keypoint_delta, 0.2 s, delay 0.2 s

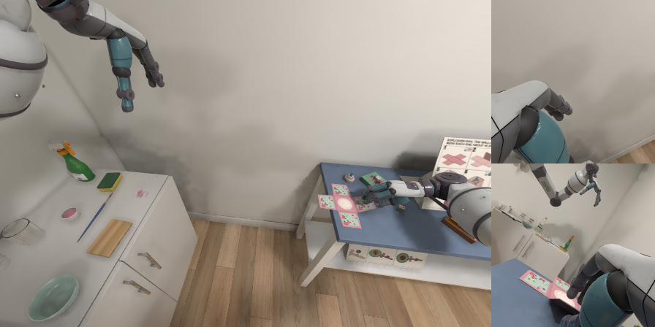R 519 629 430, -57 82 9, -81 -58 11, 27, tips 21 34 153, 29 82 155, 6 82 155. L -246 172 436, 0 100 0, -9 0 -100, 119, tips 21 14 152, 30 -130 154, 6 -130 154. Base. Camera 667, 0 69 73, 100 0 0

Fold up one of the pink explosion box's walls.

R500500500488491501512508498t500507500i500490500m500491500 L500500500 B500500500
